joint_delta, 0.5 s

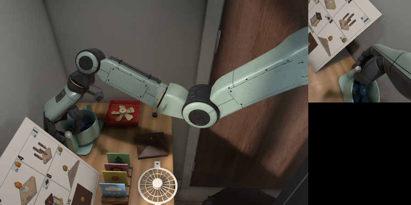R joints 15 38 73 24 -83 -39, 772 -86 859, 0 0 -100, 89 45 0, 28, tips 19 33 148, 31 79 150, 8 80 149, -13 48 80. Torso joints 581. Base. Camera 468 411 1426, 3 -76 -65, -100 -4 0

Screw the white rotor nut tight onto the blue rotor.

R500501494500505498492t500504500i500496500m500496500r500500500 B500500500
